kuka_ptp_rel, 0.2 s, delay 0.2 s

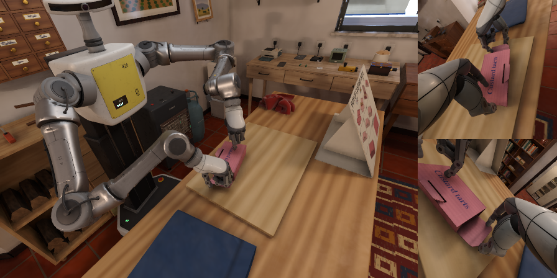R joints 33 39 -37 120 31 -80 38, 628 -157 38, 6 3 -100, 93 37 6, 29, tips 13 18 134, 17 80 136, 7 47 80, -11 43 71. L joints 75 48 -78 114 66 -55 33, 608 33 77, -6 9 -99, -58 81 11, 27, tips 14 -21 134, 16 -82 135, 6 -47 80, -11 -44 72. Torso joints 729. Base. Camera 824 -561 581, -38 70 -61, 90 42 -8

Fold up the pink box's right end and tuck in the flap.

R: PTP_REL {A1 3.07, A2 -1.45, A3 -0.70, A4 -2.93, A5 3.22, A6 -4.73, A7 1.24}
R: GRIP(24.5)
R: SET_thumb({thumb_x 1.0, thumb_y 0.9, thumb_z 0.1})
L: GRIP(27.1)
